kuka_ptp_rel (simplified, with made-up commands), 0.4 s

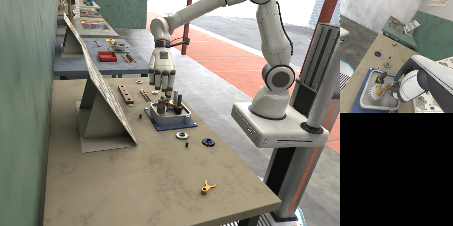R joints 19 19 103 11 90 -144, 531 -29 115, -6 2 -100, 10 99 2, 11, tips 22 43 177, 22 91 178, 9 61 101, -14 58 92, -31 56 83. Torso joints 463. Base. Camera 728 958 534, -19 -87 -45, -98 17 9

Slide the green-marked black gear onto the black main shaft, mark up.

PTP_REL {A1 1.47, A2 -5.56, A3 -0.54, A4 2.23, A5 -2.70, A6 8.36}
SET_middle({middle_x 0.7, middle_y -0.2, middle_z 3.4})
SET_ring({ring_x 0.0, ring_y -0.8, ring_z 1.7})
